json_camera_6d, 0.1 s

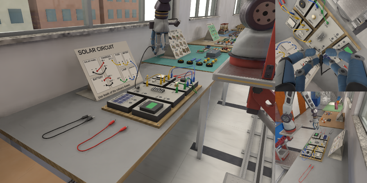R 100 -203 965, -3 84 55, 23 54 -81, 22, tips 18 -20 130, 18 18 128, -18 11 145, -18 -12 146. Base. Camera 451, -1 -93 -37
{"arm": {"position": [0.100, -0.203, 0.965], "rotation": [0.972, -0.102, 0.210, 0.231, 0.540, -0.809], "gripper": 0.022, "thumb": [0.018, -0.020, 0.130], "index": [0.018, 0.018, 0.128], "middle": [-0.018, 0.011, 0.145], "ring": [-0.018, -0.012, 0.146]}, "base": [0.000, 0.000, 0.000]}

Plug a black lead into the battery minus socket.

{"arm": {"position": [0.109, -0.174, 0.960], "rotation": [0.929, -0.144, 0.340, 0.364, 0.513, -0.777], "gripper": 0.022, "thumb": [0.018, -0.020, 0.130], "index": [0.018, 0.017, 0.128], "middle": [-0.017, 0.004, 0.142], "ring": [-0.021, -0.002, 0.142]}, "base": [0.000, 0.000, 0.000]}
